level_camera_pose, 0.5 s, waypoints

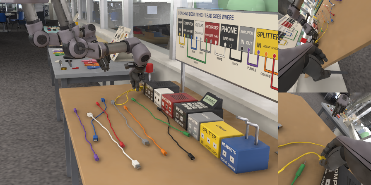R -12 440 1738, 14 99 5, -35 0 94, 10, tips 16 34 124, 22 60 125, 5 58 125, -12 43 56, -28 40 51. L -210 397 2050, 29 94 17, -51 0 86, 29, tips 15 -25 124, 22 -69 125, 5 -69 126, -11 -40 66, -27 -37 59. Base. Camera 1291, 0 26 97, 100 0 0
R497610684514599505465500594010t500500500i500500500m500500500r500500500l500500500 L447599763529594517449500586029t500500500i500500500m500500500r500500500l500500500 B500500500

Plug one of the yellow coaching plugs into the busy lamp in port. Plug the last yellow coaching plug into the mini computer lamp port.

R502611686514599505465500594000t503532485i499483493m500482490
